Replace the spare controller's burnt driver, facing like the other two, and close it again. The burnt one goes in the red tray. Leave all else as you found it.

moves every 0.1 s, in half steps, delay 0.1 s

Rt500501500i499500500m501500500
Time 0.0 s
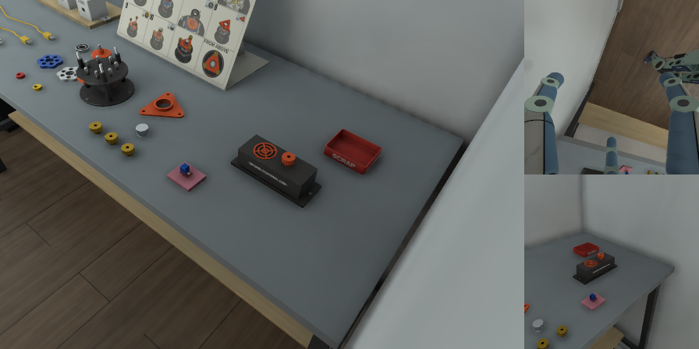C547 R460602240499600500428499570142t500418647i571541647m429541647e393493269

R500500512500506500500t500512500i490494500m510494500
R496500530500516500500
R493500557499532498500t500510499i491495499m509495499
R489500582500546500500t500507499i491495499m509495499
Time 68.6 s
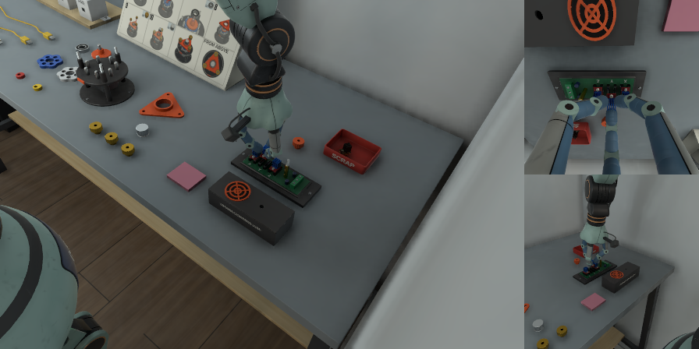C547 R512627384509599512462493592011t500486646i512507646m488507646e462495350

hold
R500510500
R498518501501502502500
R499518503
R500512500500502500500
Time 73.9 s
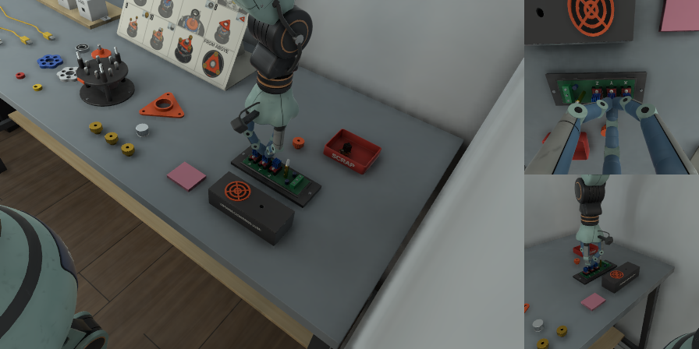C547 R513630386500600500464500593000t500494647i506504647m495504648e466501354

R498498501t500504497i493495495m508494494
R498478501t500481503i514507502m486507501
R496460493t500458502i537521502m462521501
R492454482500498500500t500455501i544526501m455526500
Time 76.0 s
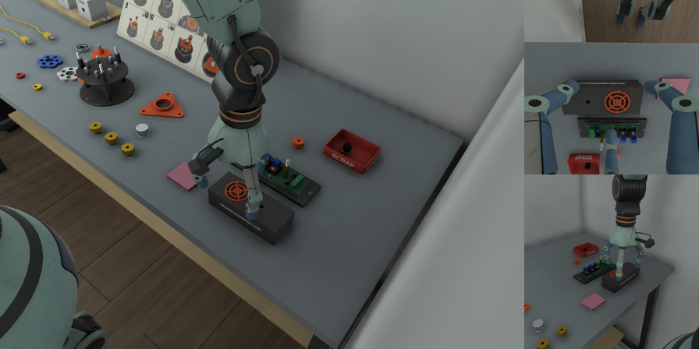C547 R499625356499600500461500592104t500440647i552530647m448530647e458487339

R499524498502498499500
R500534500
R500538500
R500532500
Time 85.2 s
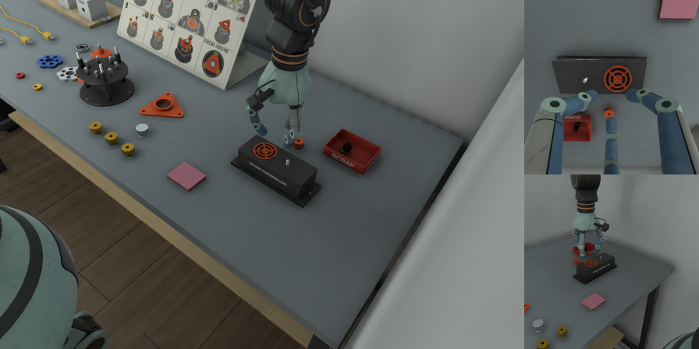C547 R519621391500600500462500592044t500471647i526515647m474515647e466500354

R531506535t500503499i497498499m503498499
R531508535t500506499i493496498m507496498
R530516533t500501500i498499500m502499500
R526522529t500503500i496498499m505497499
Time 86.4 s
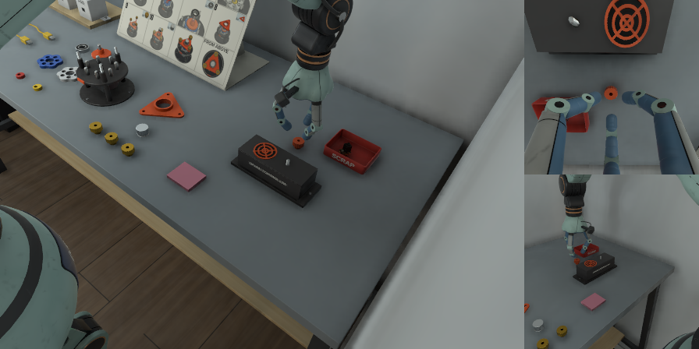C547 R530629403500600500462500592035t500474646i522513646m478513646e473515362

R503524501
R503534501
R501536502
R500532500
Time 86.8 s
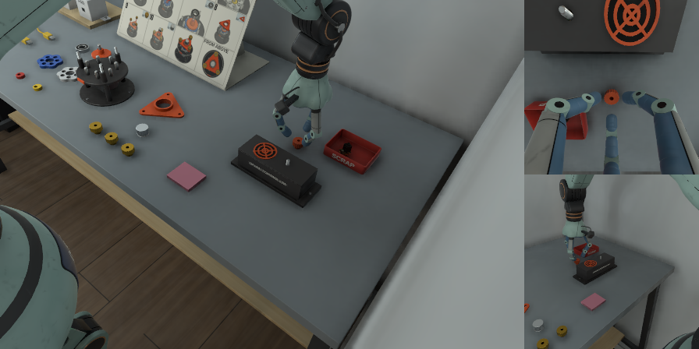C547 R531634404500600500462500592035t500474646i522513646m478513646e475517363

R500526500
hold
R500504500
hold
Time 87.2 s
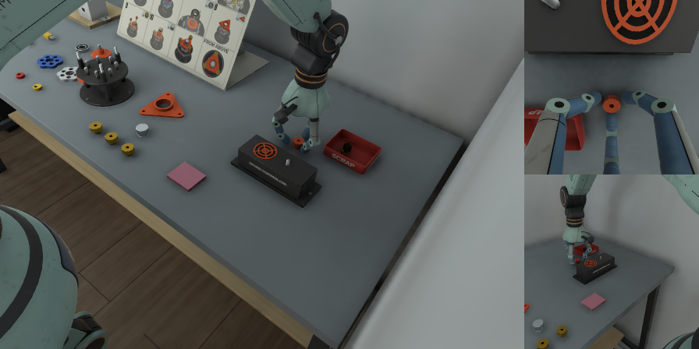C547 R531638404500600500462500592035t500474646i522513646m478513646e476521364

hold
Rt500505500i496498500m504498500
hold
Rt500505500i496498500m504498500
Rt500505500i496498500m504498500
Rt500505500i496498500m504498500
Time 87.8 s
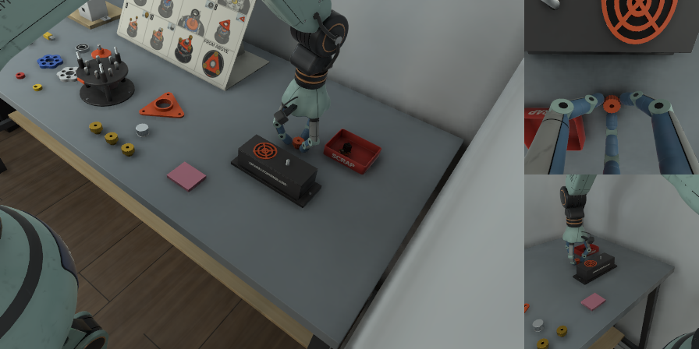C547 R531638404500600500462500592027t500479646i519511646m481511646e476521364

Rt500499500i501500500m504498500
Rt500499500i501500500m504497500
Rt500504498i496497498m503498498
Rt500509497i491494496m506496496
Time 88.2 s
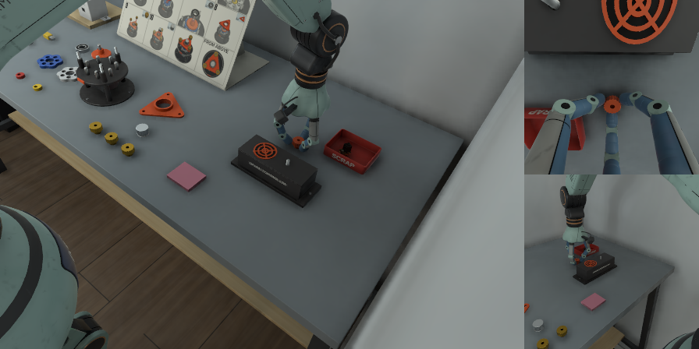C547 R531638404500600500462500592024t500480647i519511647m485509647e476521364

Rt500507498i492495497m505497497
R500496500t500507498i492495497m506496497
R500482500i492495496
R500464500500498500500t500507497
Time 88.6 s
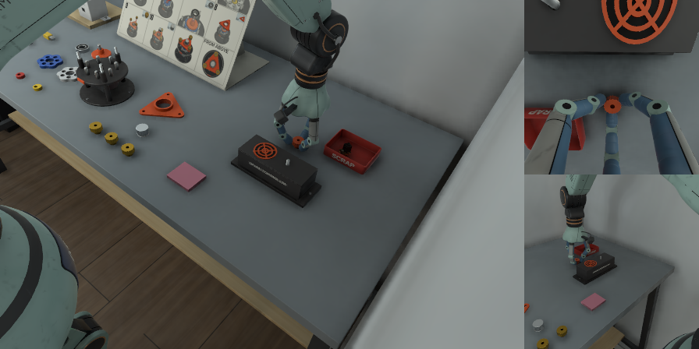C547 R531638404500600500462500592021t500482647i517511647m485509646e476521364

R499444498500486500500
R498430497500472500500
R496432484500450500500
R490444471498432501500
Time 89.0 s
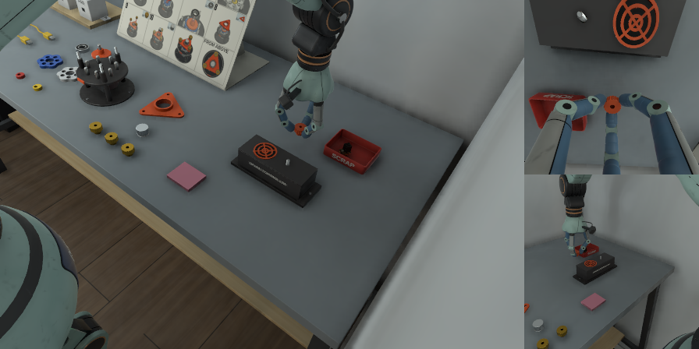C547 R531627403500600500452500588021t500482647i517511646m485509646e473514361

R486462455498426501500i492494496m507497497
R482476444500424500500t500508496i491493495m508496496
R480488437500424500500t500509496i490492495m509495496
R479496436497424499500i489492495m510495495
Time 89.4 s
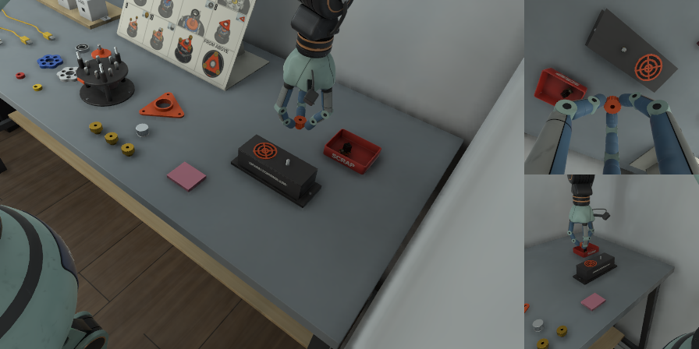C547 R528618394500600501413500550021t500482647i517511646m485509646e469504355

R480506437497424499500
R481512442498426501500
R487520457500442500500
R492524474500460500500
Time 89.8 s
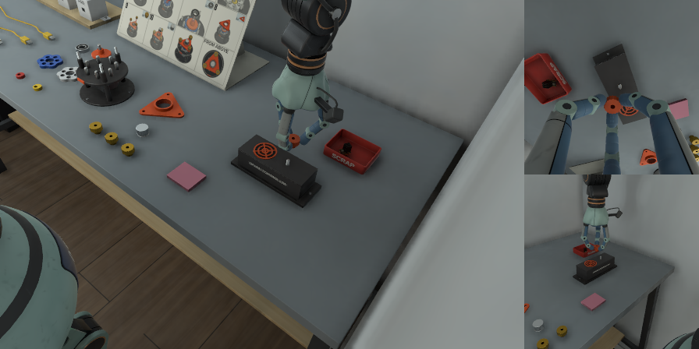C547 R523618381500600500400500495020t500482646i517511647m486509646e467498348

R497516490498480501500
Rt500506497i492494496m505496498
hold
R500500500500500500500
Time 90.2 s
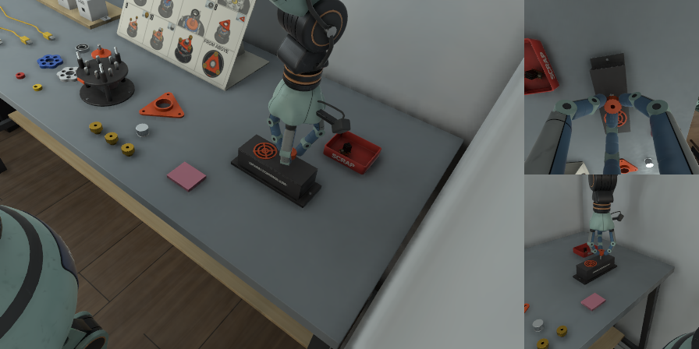C547 R522622377500600500403500476020t500482646i517511647m486509646e468498348

R500500500m506497497
hold
R499504503
R499508503
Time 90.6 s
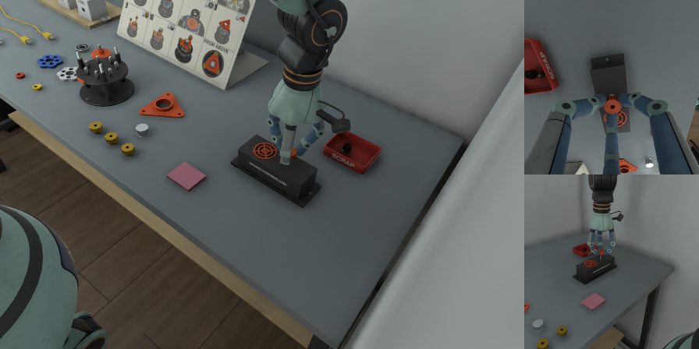C547 R522622377500600500403500476021t500482646i517511646m485509646e468498348

R501510502
R501510502
R500510500
R500510500
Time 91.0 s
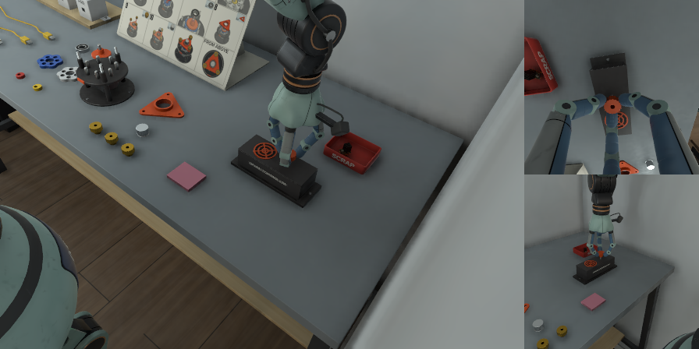C547 R522624378500600500403500476021t500482646i517511646m485509646e469499348

R500506500
R500502500
hold
hold
R500502500502522499500t500508497i490494496m507496497
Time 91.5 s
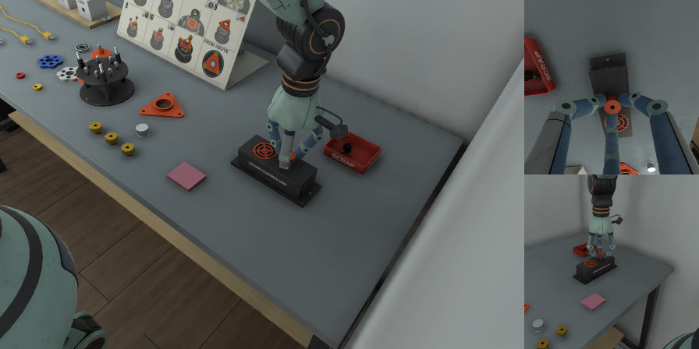C547 R522625378500600500403500476021t500482646i517511646m485509646e469500349

R500502500502548499500i489494495m508495496
R500500500500574500500t499509496i488494494m509494496
R500502500500594500500
R500502500500604500500
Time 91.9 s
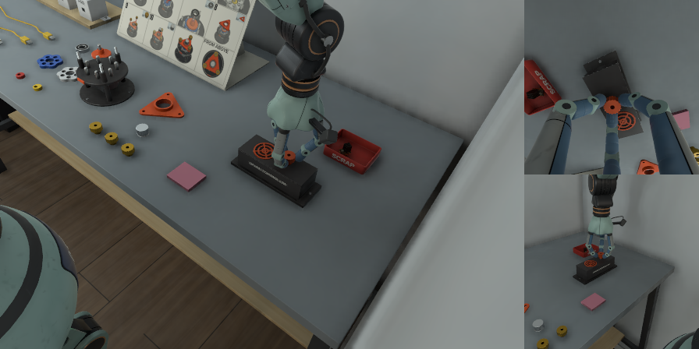C547 R522625378500600500400500509020t500482646i517510646m485509646e469500348

R500500500501604502500
R498502501501604502500
R498502501500606500500
R498500501500606500500
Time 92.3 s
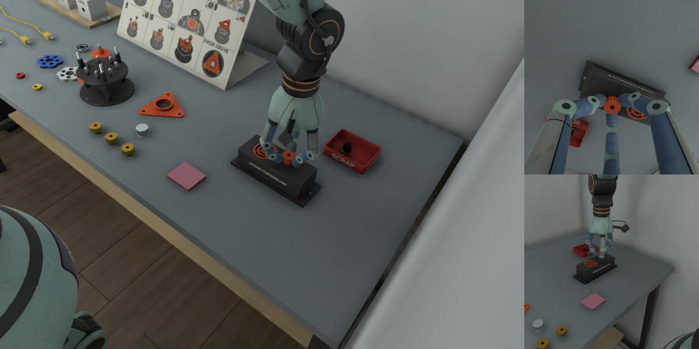C547 R522625377500600500437500578020t500482646i516510646m485509646e469500348

R498502501501606502500
R499502503501606502500
R499500503500604500500
R499502503500604500500
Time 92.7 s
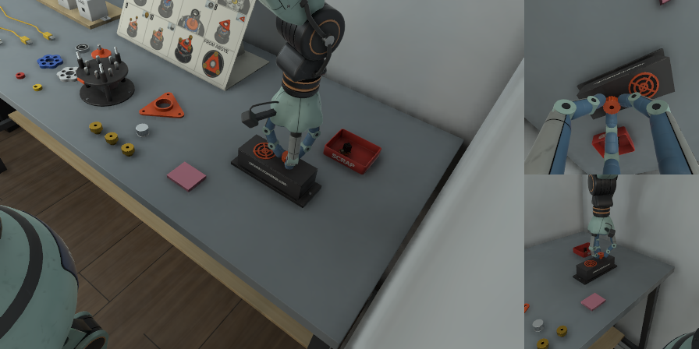C547 R522625377500600500513500599020t500482646i516510646m485508646e469500349

R499502503501606502500
R499500503503604501500t499510496i490495496
R499502503502606499500
R499502503500606500500
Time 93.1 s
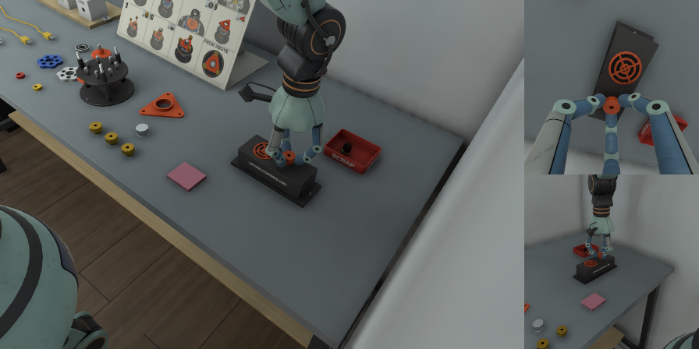C547 R522625377500600500580501560020t500482646i516510646m484508646e469500349

R500502504500604500500
R500502504502604499500t499510496i491493495m510496495
R502502503502606499500
R502502503501606502500
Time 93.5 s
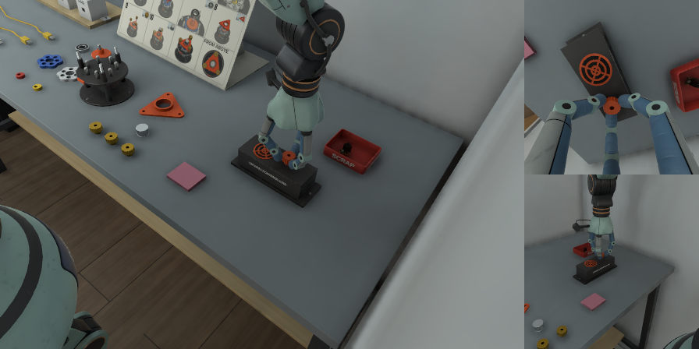C547 R522625377500600500599500485020t500482646i515511646m484509646e469500349

R502502503500604500500
R502502503502606499500
R502500503502606499500
R503500501500604500500
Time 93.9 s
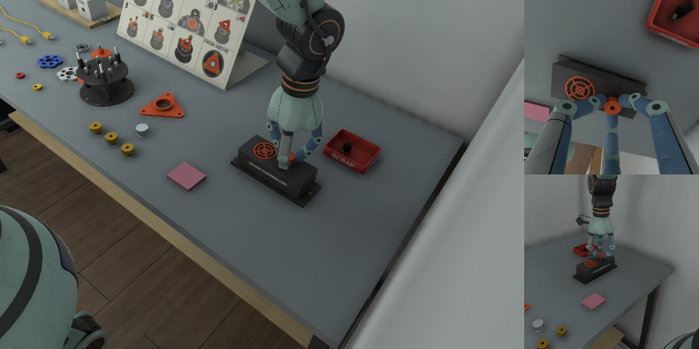C547 R522625377499600500557500418020t500483646i516511646m485510646e469500349

R503502501500606500500t499508496m510493495
R503502501502606499500
R503502501502604499500
R503500501500606500500
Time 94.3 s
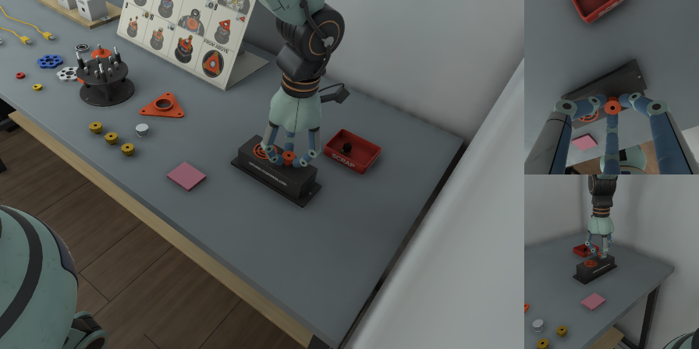C547 R522625378500600501481500402020t500483646i516511646m485510646e469500348

R501500502500598500500
R500502500500560500500
hold
R500500500500504500500t499507497i491494496m508494496
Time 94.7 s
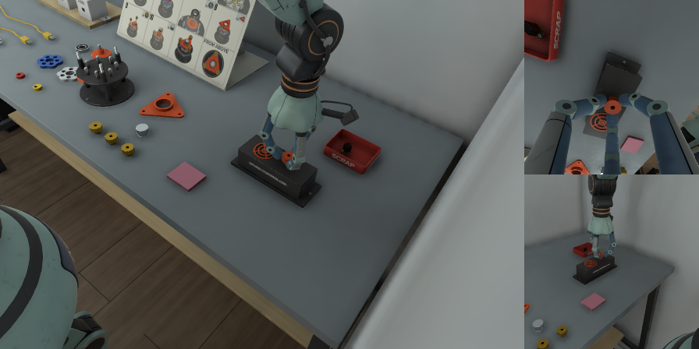C547 R522625378500600500425501434020t500483646i517511646m485510646e469500349

Rt499508496i490494495m509494495
Rt499507497i491494496m508494496
R500502500500498500500t499505499i494496498m505496498
R502502499500494500500t500502499i498499499m502499499
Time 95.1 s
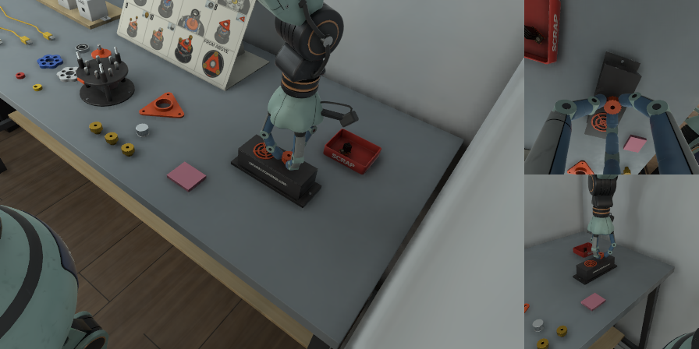C547 R522625378500600500424501435020t500483646i517511646m485510646e469500349

R502500499500484500500t500499500i501501500m499501500
R500502500500448500500t500497500i503501500m497502500
R500502500500412500500t500496500i504501500m497502500
R500500500500394500500i503501500
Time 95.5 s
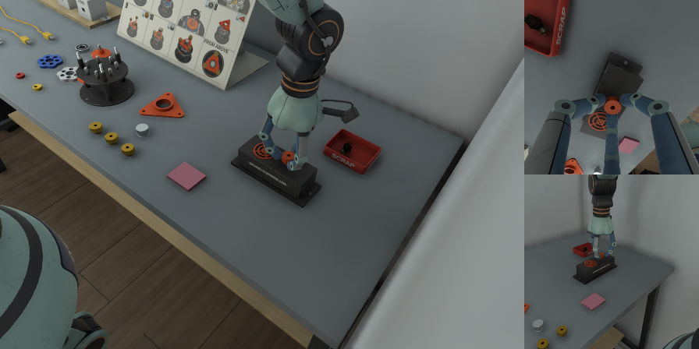C547 R522625378500600501438501422024t500481647i518512647m483511646e469500348

R500498500500390500500t500497500i501500500m498501500
R500500500499392498500t500498500i501500500m498501500
R500500500499392498500
R500500500500390500500t500499500m498500500
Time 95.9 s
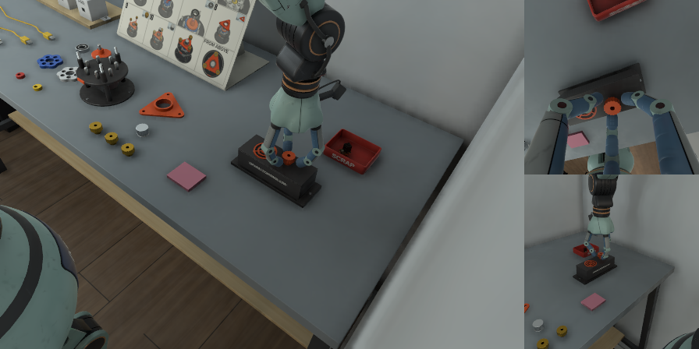C547 R522625378500600500514500401031t500477647i521513647m481512646e469500348

R500500500500392500500
R500500500500392500500
R500500500500392500500
R502500499499392498500
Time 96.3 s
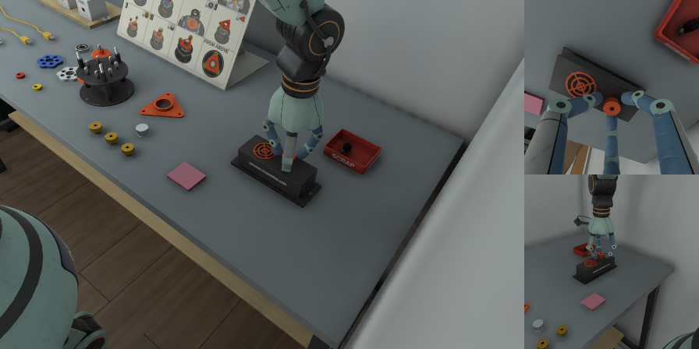C547 R522625378500600500583501444033t500476647i521513647m479512646e469500348

R502500499499394498500
R500500500498392501500
R498500501498390501500
R500500500500392500500
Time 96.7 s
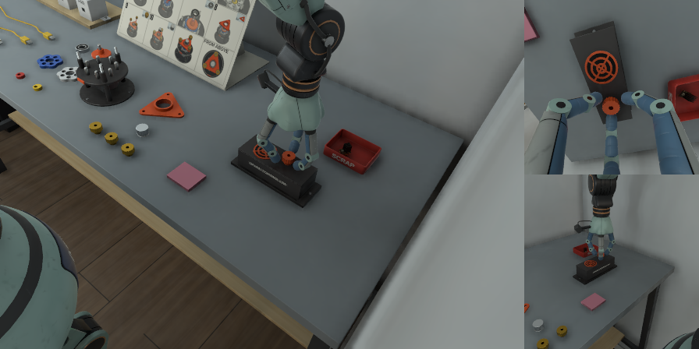C547 R522625377500600500597500524033t500476647i521513647m479512646e469500349

R500498500500394500500
R500500500500392500500
R500500500499390498500
R500500500499392498500
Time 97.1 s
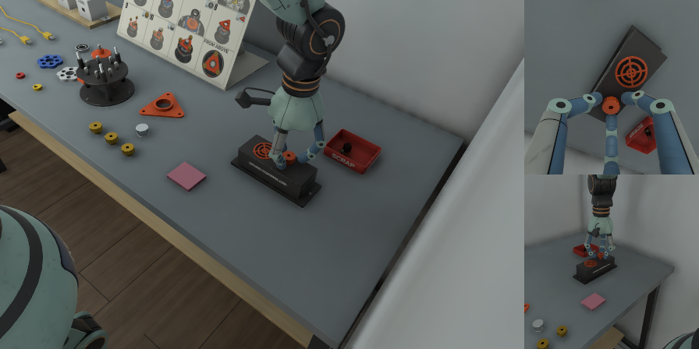C547 R522625378500600500548500588033t500476647i521513647m479512646e469500349

R500500500500392500500
R500500500500392500500
R500500500499394498500
R500498500499392498500
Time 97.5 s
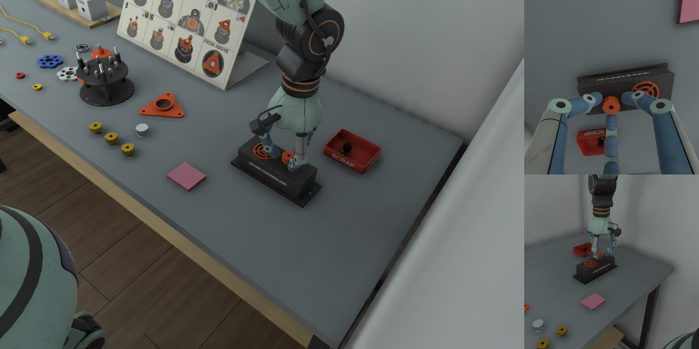C547 R522625377500600500467500595033t500476647i521513647m479512646e469500348

R500498500498392501500
R499500498498392501500
R500502500500390500500
R500500500499390498500
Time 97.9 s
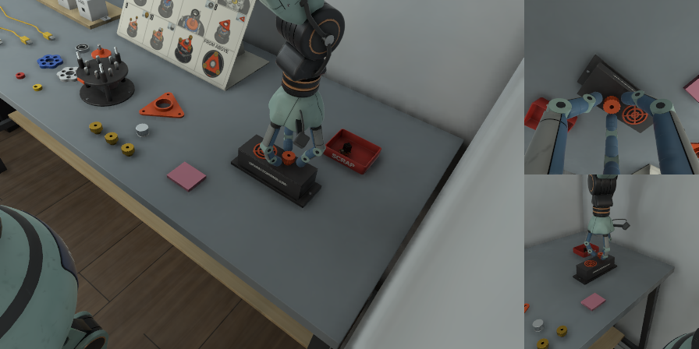C547 R522625377500600500408500540033t500476647i521513647m479512646e469500348

R500500500499398498500
R500500500500438500500
R500500500500480500500
hold
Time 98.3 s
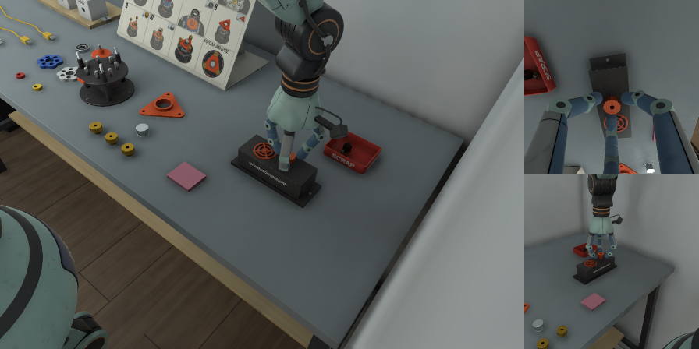C547 R522625377500600500404500473033t500476647i521513647m479512646e469500348

hold
Rt500505500i496497500m504498500
hold
Rt500505500i496497500
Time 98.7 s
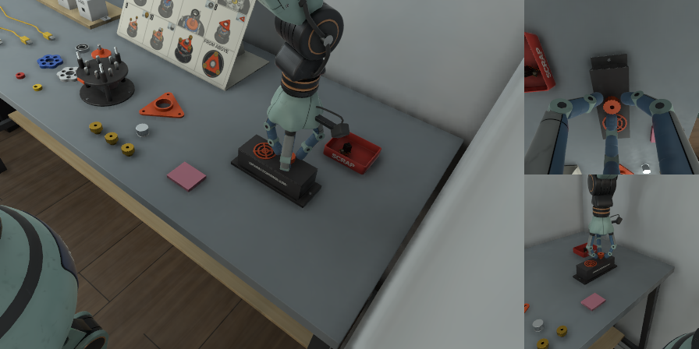C547 R522625377500600500404500472028t500478647i520512647m480511646e469500349

Rt500505500i496497500m504498500
Rt500501500i499500500
Rm504498500
Rt500504499i495497498m503498499
Rt500508497i491494496m506496497
Ri490494496m507496496
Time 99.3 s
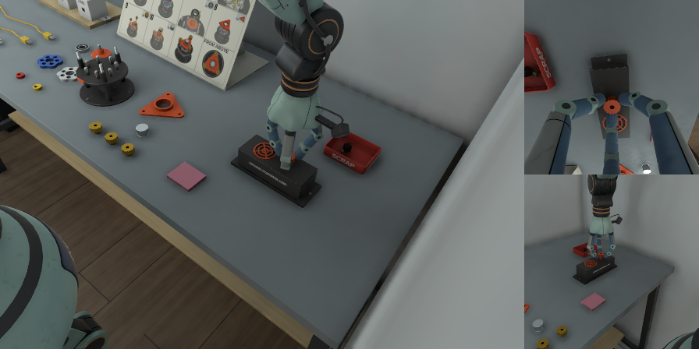C547 R522625377500600500404500472022t500481647i517510647m484509647e469500349

hold
R500500500500524500500i492495496
R500500500501564502500t500507497
R500500500501592502500i491495496
R500500500500600500500t500508496i490495495m507496496
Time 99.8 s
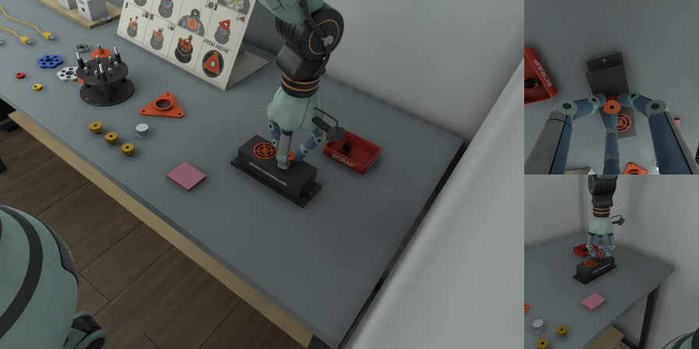C547 R522625377500600500400500494021t500482647i517509647m484509646e469500348

R500500500500602500500t500509496i489494495m508495496
R498500501500602500500i488493494m509494495
R498500501500602500500
R500500500500602500500
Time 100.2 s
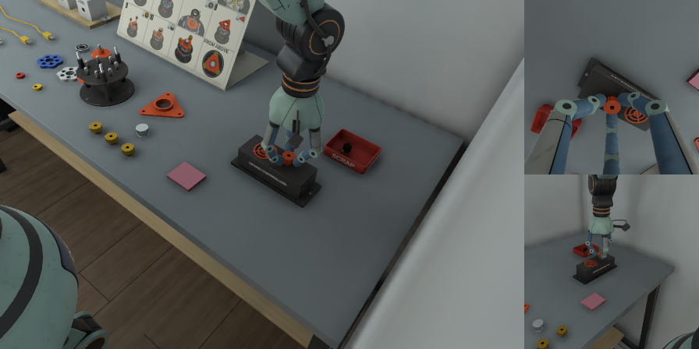C547 R522625377500600500425500566020t500482647i516509647m484509646e469500349

R500500500500604500500
R498500501502602499500
R498500501502602499500
R500498500501602502500
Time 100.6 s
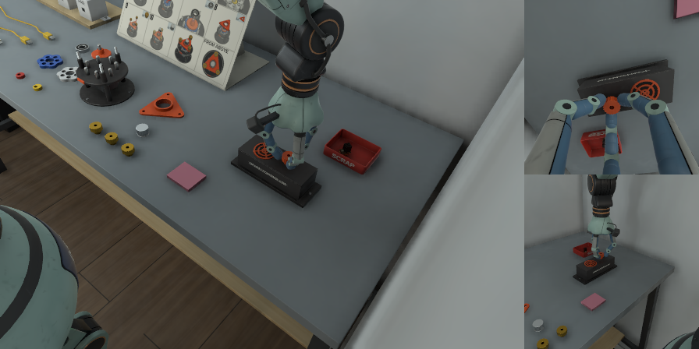C547 R522625377501600499493501600020t500482647i516509647m484509646e469500349

R500500500501602502500
R500500500500602500500
R498498501500602500500
R501500502502604499500
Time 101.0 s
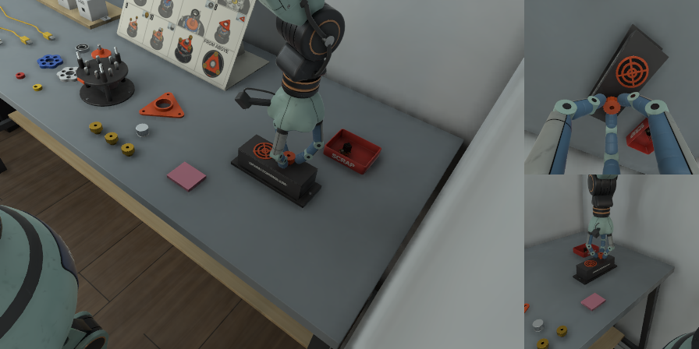C547 R522625377500600499565501576020t500482647i516509647m484509646e469500349

R501500502502602499500
R500498500500602500500
R500500500501602502500
R501500502502600499500
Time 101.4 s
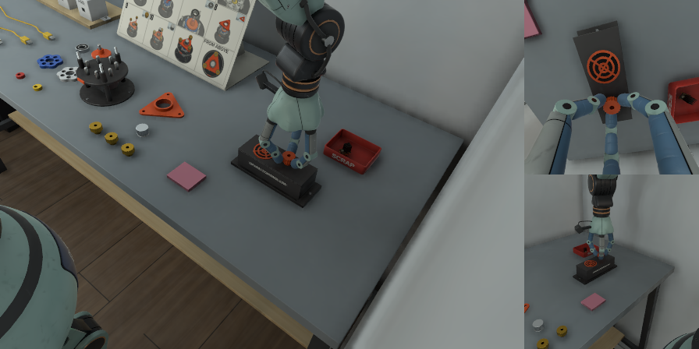C547 R522625377500600499600500507020t500482647i516509647m484509646e469500349

R500498500500602500500
R500500500500602500500
R501500502500602500500
R500498500500602500500
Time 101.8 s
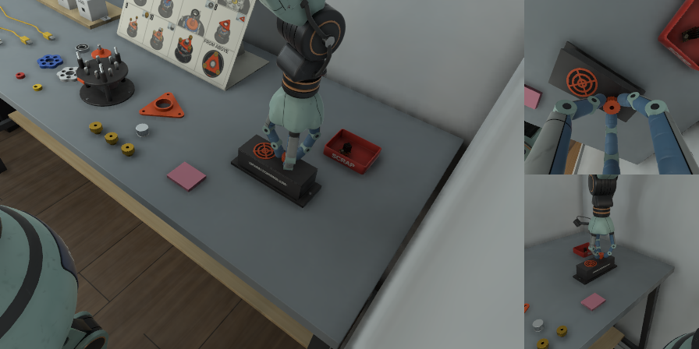C547 R522625377499600500576500435020t500482647i516509647m484509646e469500348

R500500500502602499500t500510496i490493495m510495495
R500500500502602499500
R500498500500602500500
R500500500500602500500
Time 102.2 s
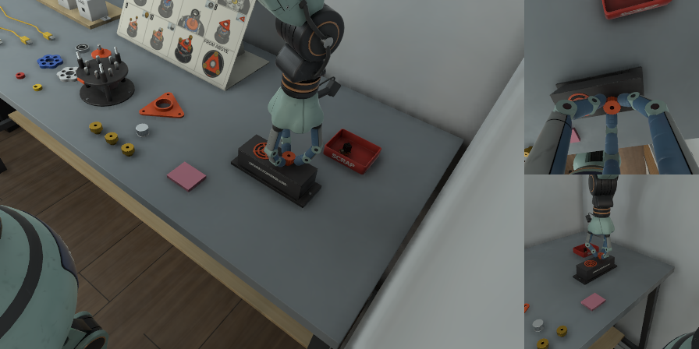C547 R522625377500600501509501400020t500482647i516509647m484509646e469500348

R500500500500602500500
R500500500501602502500
R500500500501578502500
R500500500500536500500
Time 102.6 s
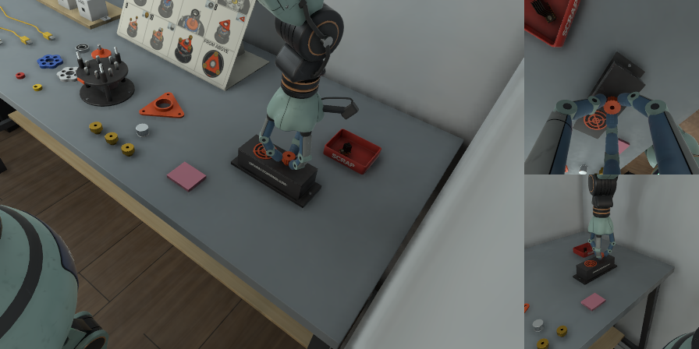C547 R522625377500600501436501424020t500483647i517509647m485510646e469500348

hold
hold
R500500500500496500500t500507497i491495496m507495497
R499498498500486500500t500502499i497498499m502498499
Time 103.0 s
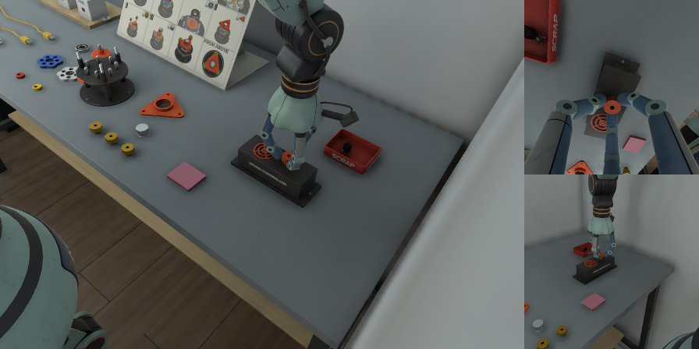C547 R522625377500600500424501435020t500483647i517509647m485510646e469500348

R499498498500448500500t500499500i501500500m499501500
R500500500500410500500t500497500i503501500m498502500
R500500500500394500500t500496500i505502500m496503500
R500500500500394500500t500494499m495503500
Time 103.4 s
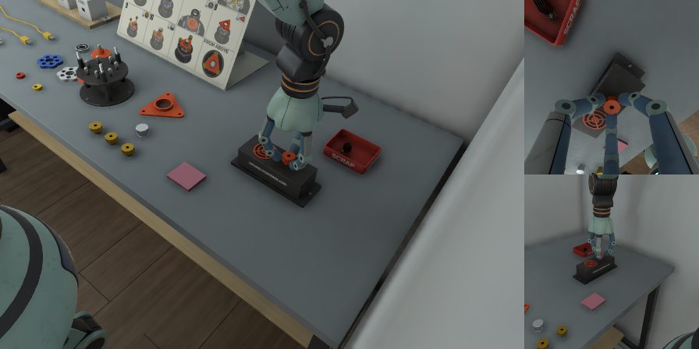C547 R522625377500600501455501411024t500480647i518510647m483510646e469500348

R500500500499392498500t500496499m497501500
R500500500499392498500t500498500
R500500500500392500500
R500500500498390501500i500500499
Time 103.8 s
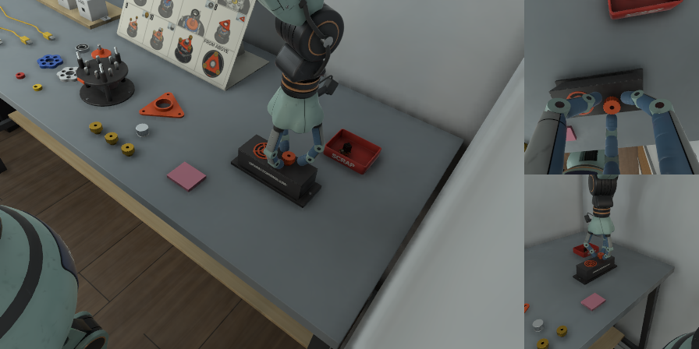C547 R522625377500600500534500406033t500475646i522512647m479512646e469500348

R500500500498390501500
R501500502500392500500
R500500500500392500500
R500500500500390500500
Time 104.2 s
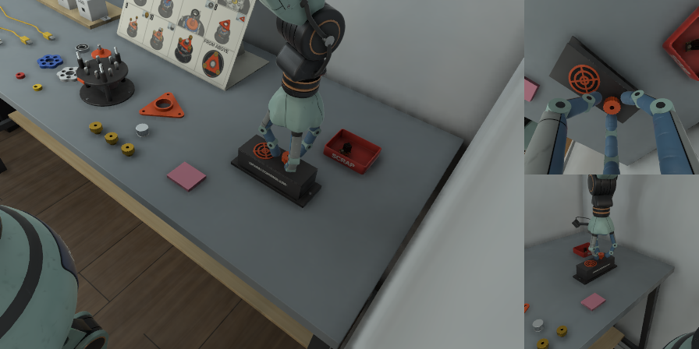C547 R522625377500600500592500462033t500475647i521512646m479512646e469500349

R500500500500390500500
R500500500500392500500
R500500500500394500500
R500500500500392500500
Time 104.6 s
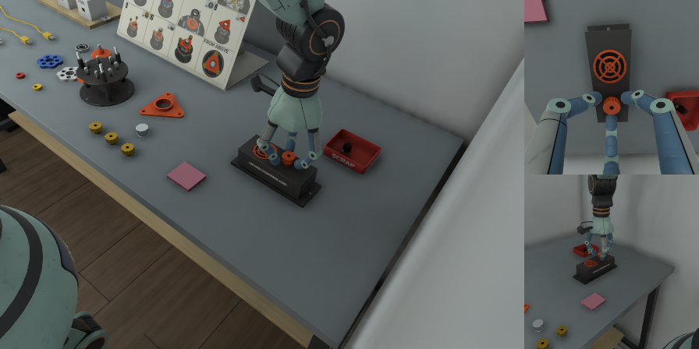C547 R522625377500600500591500542033t500475647i521512646m479512646e469500349

R500500500499390498500
R500500500499390498500
R500500500500392500500
R500500500500392500500
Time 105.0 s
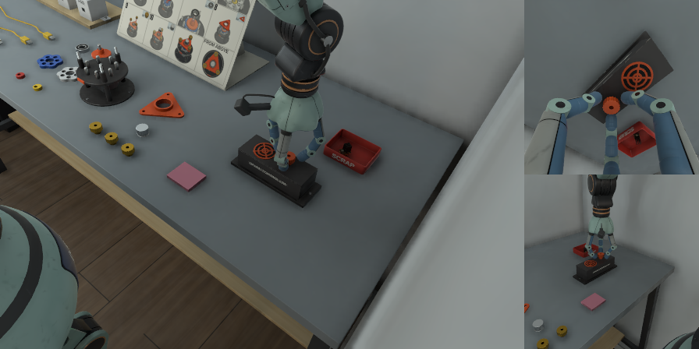C547 R522625377500600500529500596033t500475647i521512646m479512646e469500349

R500500500499392498500
R500500500497392499500
R500500500498394501500
R500500500500392500500
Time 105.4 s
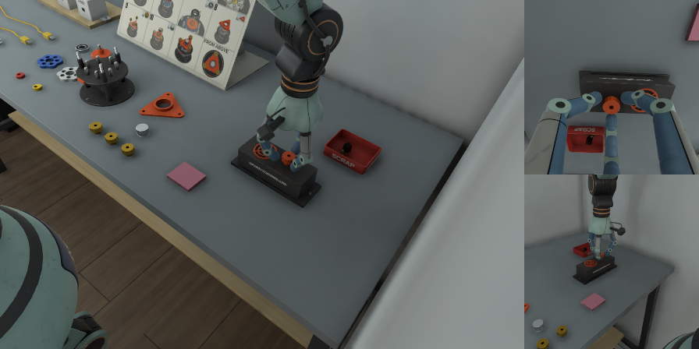C547 R522625377501600500449501586033t500475647i522512646m479512646e469500349

R500500500500392500500
R500500500499392498500
R500500500499390498500
R500500500500400500500
